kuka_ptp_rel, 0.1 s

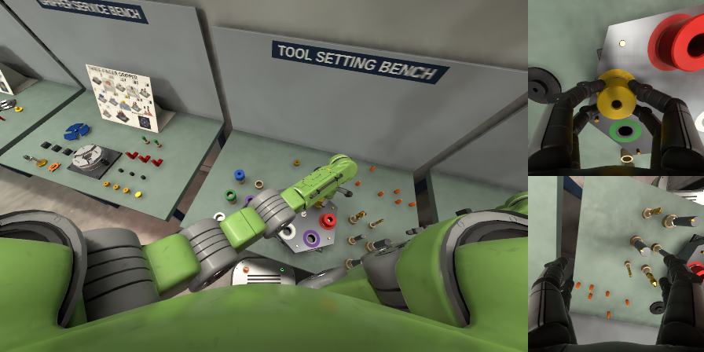R joints 71 -28 91 51 116 152 -44, 208 -560 258, 0 0 -100, 0 100 0, 126, tips 18 -74 147, 18 74 147, -18 74 147, -18 -74 147. L joints -54 37 24 23 31 -101 55, 414 -261 106, 0 0 -100, -86 50 0, 28, tips 19 23 145, 18 -22 145, -18 -25 146, -18 25 146. Torso joints 824. Base. Head 0 60. Camera 99 -4 854, 50 0 -87, 0 -100 0

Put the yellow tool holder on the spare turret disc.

R: PTP_REL {A1 -0.03, A2 0.12, A3 -0.08, A4 -0.07, A5 0.00, A6 -0.02, A7 0.04}
L: PTP_REL {A1 0.01, A2 0.20, A3 -0.19, A4 -0.11, A5 -0.05, A6 0.11, A7 -0.06}
L: GRIP(14.1)
L: SET_thumb({thumb_x 1.0, thumb_y 10.0, thumb_z 4.0})
L: SET_index({index_x -1.0, index_y -14.0, index_z 6.0})
L: SET_middle({middle_x -1.0, middle_y -17.0, middle_z 8.0})
L: SET_ring({ring_x -1.0, ring_y 17.0, ring_z 8.0})
